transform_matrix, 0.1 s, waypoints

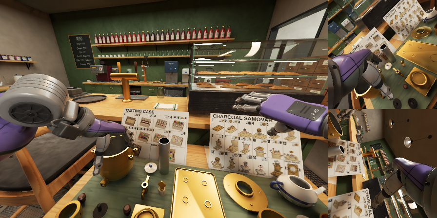R 528 -229 364, 84 -4 -54, 39 74 55, 96, tips 15 -12 123, 21 106 124, 4 106 125, -13 107 122. L 445 175 261, 0 0 -100, -90 44 0, 96, tips 15 12 123, 21 -106 124, 4 -106 125, -13 -107 122. Base. Head 6 20. Camera 203 9 505, 93 9 -34, 10 -99 0
right matrix: -0.375 0.390 0.841 0.528 0.676 0.736 -0.040 -0.229 -0.634 0.554 -0.540 0.364; gripper: 0.096; thumb: 0.015 -0.012 0.123; index: 0.021 0.106 0.124; middle: 0.004 0.106 0.125; ring: -0.013 0.107 0.122
left matrix: -0.441 -0.898 -0.004 0.445 -0.898 0.441 -0.004 0.175 0.005 0.002 -1.000 0.261; gripper: 0.096; thumb: 0.015 0.012 0.123; index: 0.021 -0.106 0.124; middle: 0.004 -0.106 0.125; ring: -0.013 -0.107 0.122
base: 0.000 0.000 0.000
head: 0.101 0.350

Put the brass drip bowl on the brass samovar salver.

right matrix: -0.371 0.566 0.736 0.512 0.772 0.629 -0.094 -0.273 -0.516 0.533 -0.670 0.371
left matrix: -0.441 -0.898 -0.004 0.445 -0.898 0.441 -0.003 0.176 0.004 0.002 -1.000 0.261
